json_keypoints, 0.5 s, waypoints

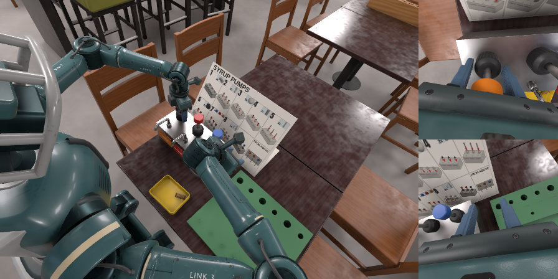R 469 -217 244, 69 -13 -71, -18 -98 0, 44. L 517 98 141, 0 0 -100, -30 -95 0, 55. Base. Camera 122 -376 850, 45 35 -82, 69 -72 7
{"right": {"points": [385.5, -202.1, 329.0, 474.4, -185.8, 243.8, 463.0, -248.9, 243.9]}, "left": {"points": [517.1, 97.9, 260.6, 506.2, 62.3, 140.5, 528.7, 133.6, 140.6]}, "base": [0.0, 0.0, 0.000]}

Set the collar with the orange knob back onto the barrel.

{"right": {"points": [385.5, -202.0, 329.2, 474.5, -185.7, 244.0, 463.0, -248.8, 244.1]}, "left": {"points": [517.7, 98.6, 261.0, 543.9, 71.7, 141.1, 491.1, 124.6, 141.0]}, "base": [0.1, 0.0, 0.000]}
